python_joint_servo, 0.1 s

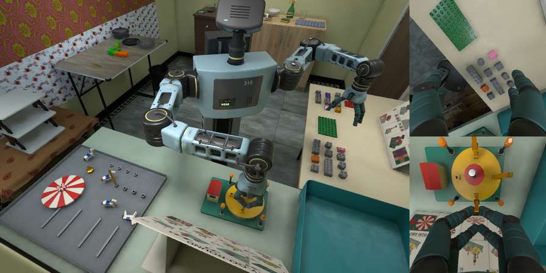R joints 94 22 -89 84 94 -92 -1, 499 -53 944, -1 0 -100, 44 90 0, 2, tips 19 -11 130, 19 7 130, -19 6 130, -19 -5 130. L joints 84 142 -75 131 -78 96 13, 169 506 977, 0 -1 -100, 92 39 0, 112, tips 19 66 131, 19 -66 131, -19 -66 131, -19 66 131. Torso joints 646. Base. Camera 838 -254 1575, -72 12 -69, 16 99 1
right.servo_j([1.634, 0.381, -1.561, 1.474, 1.632, -1.612, -0.019])
right.gripper.move(0.002)
right.move_thumb(0.019, -0.011, 0.130)
right.move_index(0.019, 0.007, 0.130)
right.move_middle(-0.019, 0.006, 0.130)
right.move_ring(-0.019, -0.005, 0.130)
left.servo_j([1.473, 2.473, -1.305, 2.283, -1.370, 1.671, 0.234])
left.gripper.move(0.112)
left.move_thumb(0.019, 0.066, 0.131)
left.move_index(0.019, -0.066, 0.131)
left.move_middle(-0.019, -0.066, 0.131)
left.move_ring(-0.019, 0.066, 0.131)
torso.move(0.646)
base.move(0.000, 0.000, 0.000)

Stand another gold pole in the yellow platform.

right.servo_j([1.630, 0.392, -1.560, 1.482, 1.630, -1.604, -0.031])
right.gripper.move(0.000)
right.move_thumb(0.019, -0.002, 0.127)
right.move_index(0.019, -0.006, 0.124)
right.move_middle(-0.019, -0.006, 0.124)
right.move_ring(-0.019, 0.009, 0.123)
